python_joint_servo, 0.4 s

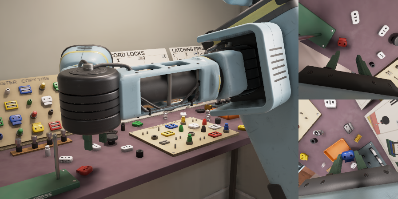R joints 130 70 -96 124 94 -91 2, 417 -327 103, 0 -1 -100, 78 -62 0, 37. L joints 106 80 -74 126 89 -93 57, 394 376 82, 0 -1 -100, 20 -98 1, 50. Torso joints 357. Base. Camera -239 890 397, 63 -73 -24, -76 -65 0
right.servo_j([2.266, 1.229, -1.678, 2.170, 1.637, -1.581, 0.038])
right.gripper.move(0.037)
left.servo_j([1.857, 1.399, -1.293, 2.198, 1.561, -1.620, 0.993])
left.gripper.move(0.050)
torso.move(0.357)
base.move(0.000, 0.000, 0.000)

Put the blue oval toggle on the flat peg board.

right.servo_j([2.307, 0.988, -1.719, 2.251, 1.668, -1.522, 0.614])
right.gripper.move(0.029)
left.servo_j([1.863, 1.439, -1.351, 2.119, 1.533, -1.566, 0.968])
torso.move(0.353)
